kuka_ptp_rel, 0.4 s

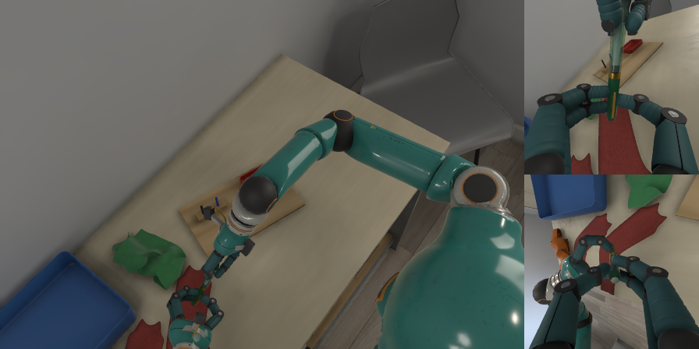R joints 106 35 -53 99 -105 78 4, 514 117 969, 25 49 -84, -9 -85 -52, 3, tips 0 -10 145, 12 10 147, -12 10 146. L joints 39 41 5 111 -91 64 -155, 539 153 891, 41 -85 -34, -88 -27 -40, 7, tips 0 14 129, 12 -10 130, -12 -11 130. Torso joints 389. Base. Camera 182 417 2010, 29 -46 -84, -88 -48 -4

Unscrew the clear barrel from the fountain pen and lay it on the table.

R: PTP_REL {A1 2.59, A2 1.73, A3 -3.69, A4 0.43, A5 2.34, A6 -2.81, A7 -46.29}
R: GRIP(0.5)
L: GRIP(0.0)
L: SET_thumb({thumb_x 0.0, thumb_y -0.6, thumb_z -1.3})
L: SET_middle({middle_x 0.0, middle_y -1.2, middle_z 0.3})
